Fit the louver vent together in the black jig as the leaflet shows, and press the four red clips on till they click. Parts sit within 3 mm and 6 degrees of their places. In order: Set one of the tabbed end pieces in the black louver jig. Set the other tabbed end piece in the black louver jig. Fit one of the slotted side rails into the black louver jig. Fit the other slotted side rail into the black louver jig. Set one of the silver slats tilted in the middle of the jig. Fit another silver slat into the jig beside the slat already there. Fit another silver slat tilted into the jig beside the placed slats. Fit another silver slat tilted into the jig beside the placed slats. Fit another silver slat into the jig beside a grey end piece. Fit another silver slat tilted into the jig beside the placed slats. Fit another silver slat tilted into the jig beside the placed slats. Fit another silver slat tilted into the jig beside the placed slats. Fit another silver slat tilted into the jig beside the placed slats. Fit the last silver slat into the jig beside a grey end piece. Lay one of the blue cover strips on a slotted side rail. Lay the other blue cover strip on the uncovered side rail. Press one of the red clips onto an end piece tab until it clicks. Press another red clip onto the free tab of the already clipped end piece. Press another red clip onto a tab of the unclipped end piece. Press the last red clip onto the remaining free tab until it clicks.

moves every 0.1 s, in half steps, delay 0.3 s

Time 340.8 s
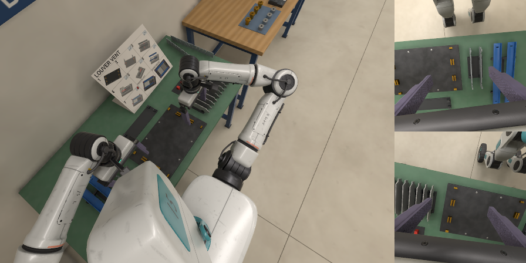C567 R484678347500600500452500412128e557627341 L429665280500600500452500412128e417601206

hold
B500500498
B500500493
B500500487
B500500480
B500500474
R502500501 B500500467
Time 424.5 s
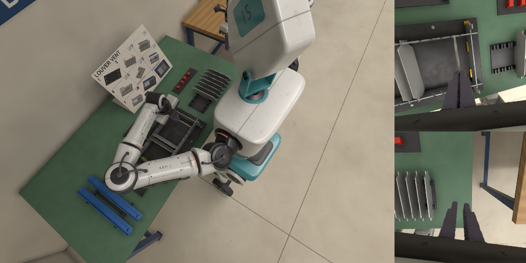C567 R529701464500600500567500574014e603641457 L455708350512597520552476582002e435635263

L436494412508500493500
L438502413508500493500
L443512418508500493500
L458530443507500495500
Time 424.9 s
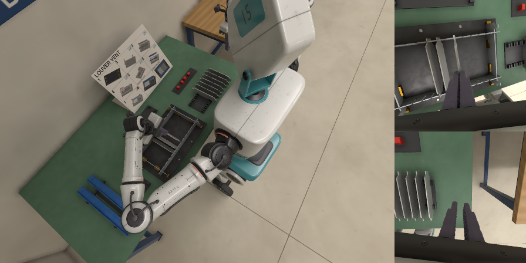C567 R529701464500600500567500574014e603641457 L442706331517594528551467580002e446649239

L477548471504498497500
L492550493
L502542505500500500500
L505524507
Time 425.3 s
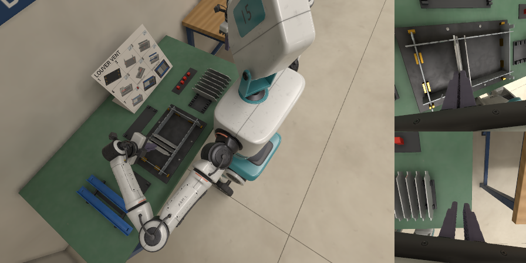C567 R529701464500600500567500574014e603641457 L430709314522591535549458577002e456658229

hold
hold
hold
L499502502
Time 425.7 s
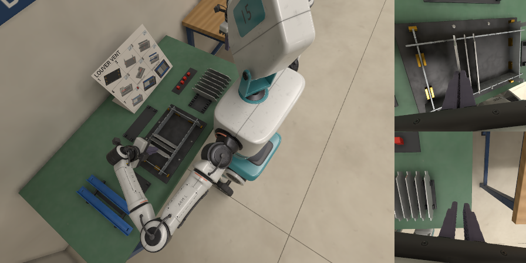C567 R529701464500600500567500574014e603641457 L430718314523591536548458577002e457658228

L501508503
L503514504
L505518507
L506522510
L506526510
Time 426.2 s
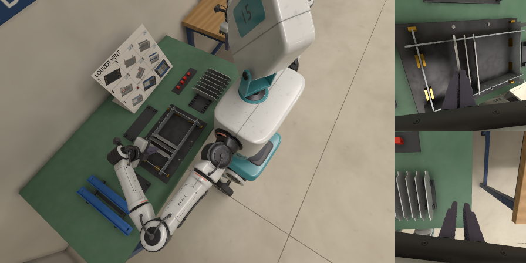C567 R529701464500600500567500574014e603641457 L430719315522591536548458577002e457658228

L504522509
L503516506
L504510502
hold
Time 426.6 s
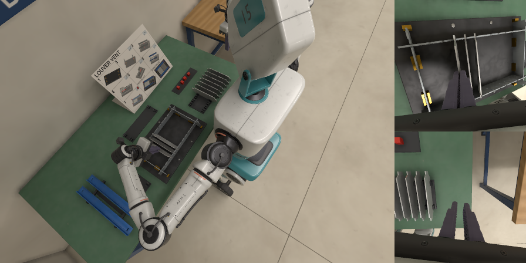C567 R529701464500600500567500574014e603641457 L431724317523591535548458577002e455658229

L500502500
hold
L500502500500500500511
hold
hold
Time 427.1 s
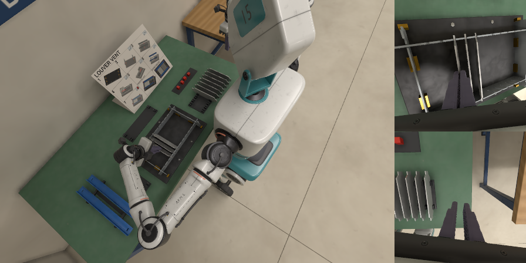C567 R529701464500600500567500574014e603640457 L432726318523591536548458577002e455658230

hold
hold
hold
L495482493
L492460486
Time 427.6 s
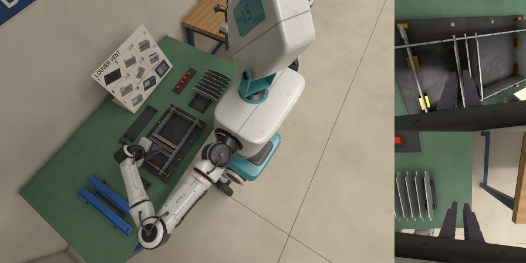C567 R529701464500600500567500574014e603641457 L432726318523591536548458577013e455658230

L492438486
L498424495497500501500
L519436524494500503500
L541460554491502504500
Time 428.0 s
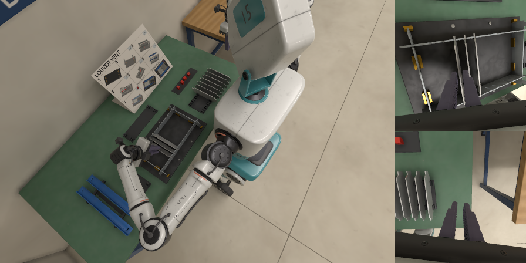C567 R529701464500600500567500574014e603641457 L430720316522591536548458577013e456658229

L551484574490502506500
L557500582490500506500e448454556
L558506585490500506500e444440572
L558506585492500507500e445440586
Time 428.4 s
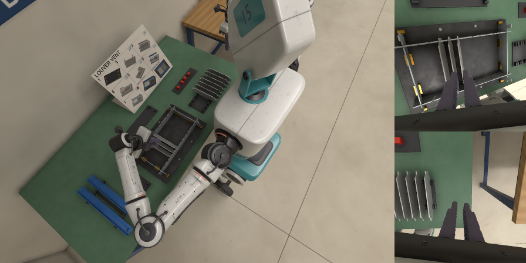C567 R529701464500600500567500574014e603640457 L436708323520593531550463579013e452655232

L560506586493500505500e450444595
L560506586493500505500e455446610
L560506586493500505500e466446623
L559506587493500505500e478450632
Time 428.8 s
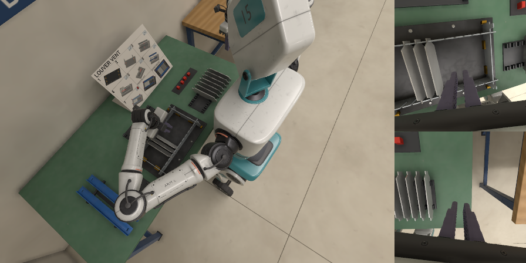C567 R529701464500600500567500574014e603641457 L449709342515596523552473581013e440643248

L559504587493500505500e489458636
L559504587493500505500e502466636
L557506587493500505500e515472634
L557506587493500505500
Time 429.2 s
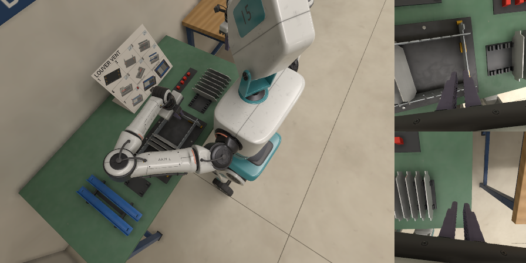C567 R529701464500600500567500574014e603641457 L462711360510598516553481583013e432631276

L559504587493500505500
L560506586493500505500
L558506585493500505500
L556510581493500505500
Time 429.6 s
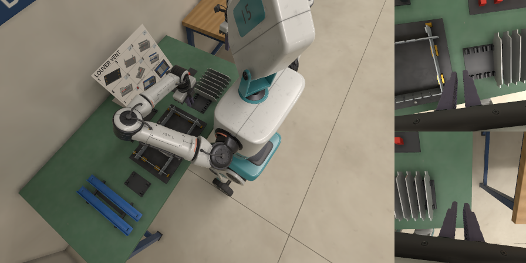C567 R529701464500600500567500574014e603640457 L475712379506599509554490584013e436624306

L548518570494500506500
L536524554497500505500
L521532532499500502500
L507534513
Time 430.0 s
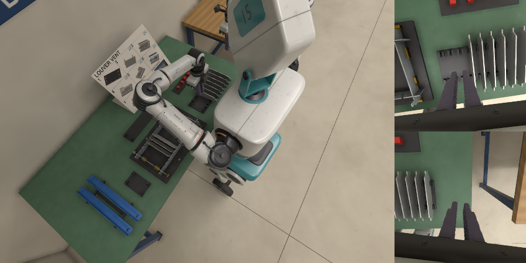C567 R529701464500600500567500574014e603640457 L488714397502600501554498584013e448625332

L498522504
hold
hold
hold
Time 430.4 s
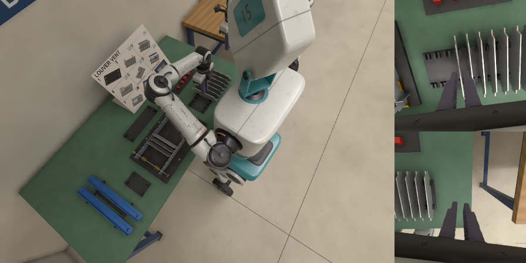C567 R529701464500600500567500574014e603640457 L492721403500600499554500584013e455630343

L500512500
L500528500
L500534500
L500532500
L500520500
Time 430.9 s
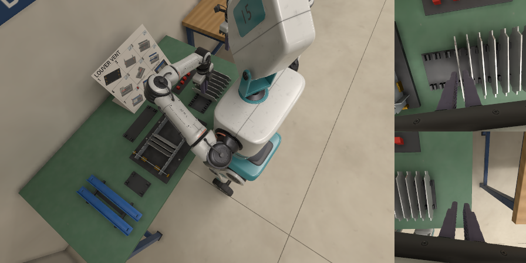C567 R529701464500600500567500574014e603640457 L492722403500600500554500584013e454630343

hold
hold
L500500500500500500487
hold
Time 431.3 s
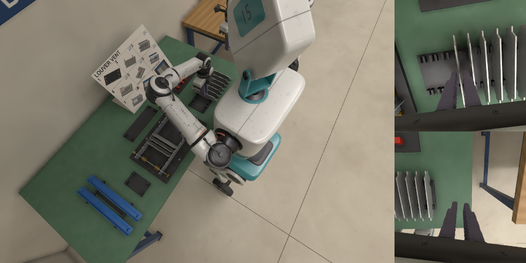C567 R529701464500600500567500574014e603640457 L492728403500600500554500584013e454634344

hold
hold
hold
hold
L500480500
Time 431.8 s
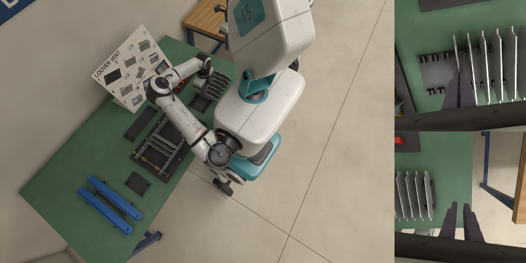C567 R529701464500600500567500574014e603640457 L492728403500600500554500584002e454634344

L497460496
L489438483503500499500
L477428467504500497500
L462440445505500496500e459458425
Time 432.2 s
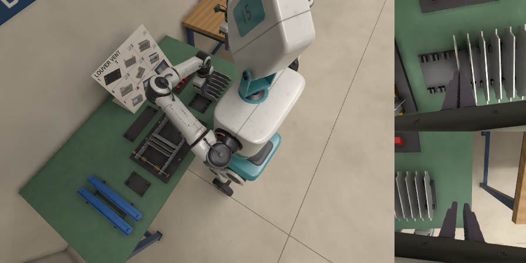C567 R529701464500600500567500574014e603641457 L492725403500600500554500584002e454633344

L449464426506500494500
L444482419507500495500
L443492418507500495500
L443494418506500494500
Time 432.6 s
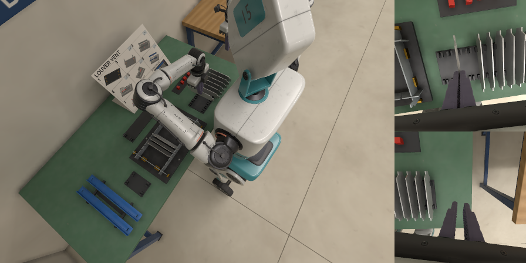C567 R529701464500600500567500574014e603641457 L486712394502600504554495584002e448624332

L443496418506500494500
L443496416507500495500
L443494416507500495500
L443494416507500495500e500528372
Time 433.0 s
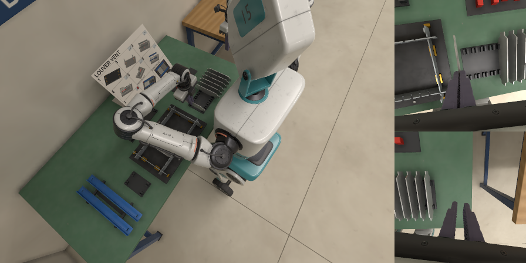C567 R529701464500600500567500574014e603641457 L473710376507599511553487584002e436624307

L443496418506498494500
L443496418506498494500
L441494417506500497500
L442494415506500497500
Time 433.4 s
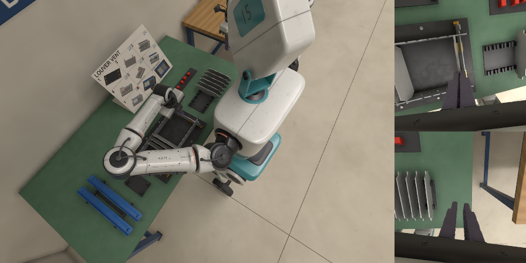C567 R529701464500600500567500574014e603641457 L460709357511598518552479582002e432630277

L443496416507500495500
L443496418507500495500
L441494417506500494500
L441494417506500494500
